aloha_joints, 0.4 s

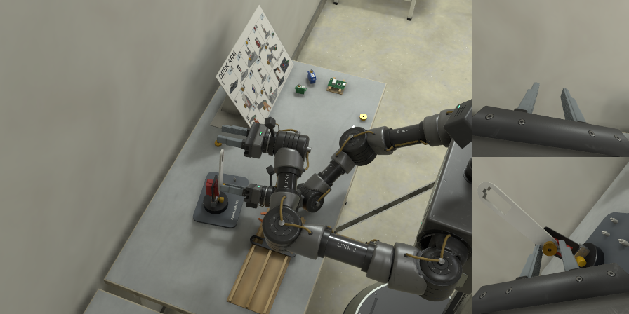R joints 59 -3 -101 60 50 -45 -76, 732 80 116, 98 20 3, 16 -66 -74, 34. L joints 89 10 -75 91 -66 -94 -53, 726 75 380, 98 20 4, 21 -95 -25, 44. Torso joints 690. Base. Camera 176 1032 1657, 30 -55 -78, -90 -43 -3
[1.548, 0.177, -1.309, 1.586, -1.160, -1.642, -0.923, 0.40, 1.033, -0.060, -1.769, 1.046, 0.873, -0.778, -1.329, 0.31, 0.690, 0.000, 0.000, 0.000]

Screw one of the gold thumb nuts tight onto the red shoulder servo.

[1.547, 0.178, -1.309, 1.587, -1.160, -1.642, -0.922, 0.40, 1.198, -0.078, -2.082, 1.059, 0.814, -0.986, -1.828, 0.31, 0.690, 0.000, 0.000, 0.000]
